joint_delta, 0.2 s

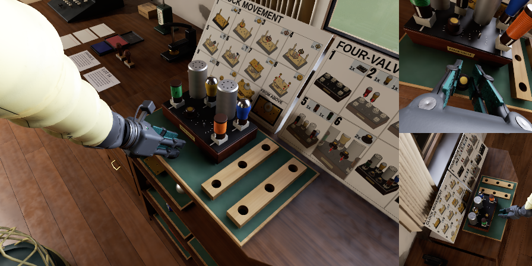R joints 129 26 24 125 29 42 126, 745 -160 52, 69 6 -72, 10 -100 0, 25. Torso joints 580. Camera 553 -599 596, 37 58 -73, 84 -54 -1

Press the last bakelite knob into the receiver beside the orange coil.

R529491495492534474482476
